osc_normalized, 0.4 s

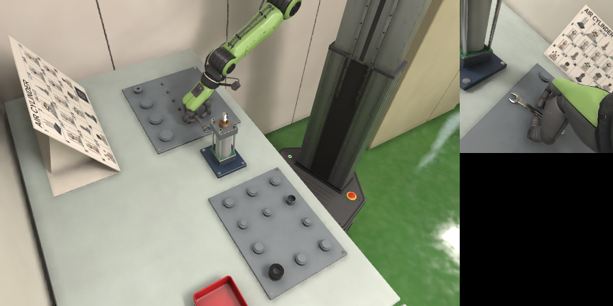R 474 -292 -4, -4 -4 -100, 96 -26 -3, 11, tips 18 28 106, 17 66 107, 7 43 74, -10 40 66. Base. Camera 1082 345 881, -50 -40 -77, -66 75 3

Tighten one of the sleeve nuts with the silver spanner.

[0.000, 0.000, 0.000, 0.000, 0.000, 0.000, 0.96, 0.000, 0.016, 0.000, 0.010, -0.041, 0.000, 0.000, 0.000, 0.000, 0.000, 0.000, 0.000, 0.000, 0.000, 0.000]
